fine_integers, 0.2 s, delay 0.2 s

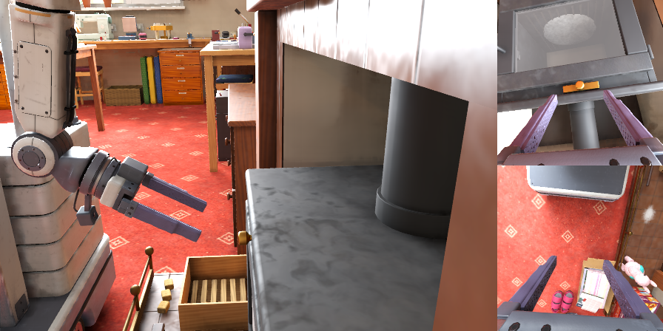R 555 42 692, 0 0 -100, 0 100 0, 80. L 373 651 614, 1 88 -48, -100 4 5, 80. Camera 948 713 896, -94 4 -33, 4 100 -2
55536,4187,69202,-1,31413,3,8000,37328,65057,61356,-15204,16283,9526,8000

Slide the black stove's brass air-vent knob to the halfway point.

55541,4182,69211,-3,31413,-1,8000,37301,65595,60967,-15220,15266,9709,8000
